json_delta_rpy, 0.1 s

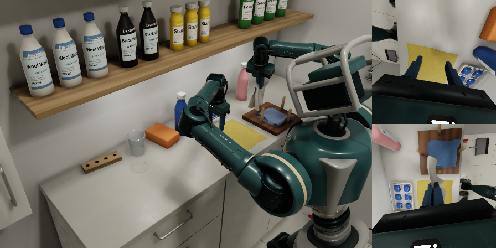R 498 -289 234, 8 -26 -96, -98 -22 -2, 3. L 505 -22 133, 0 -6 -100, 100 2 0, 57. Base. Camera -288 839 916, 63 -55 -56, -66 -75 0

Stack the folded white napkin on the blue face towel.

{"right": {"position": {"x": 2.1, "y": -24.3, "z": -1.0}, "rotation": {"roll": -0.2, "pitch": 0.1, "yaw": -2.2}, "grip": 0.00}, "left": {"position": {"x": 0.8, "y": -6.9, "z": -0.2}}}
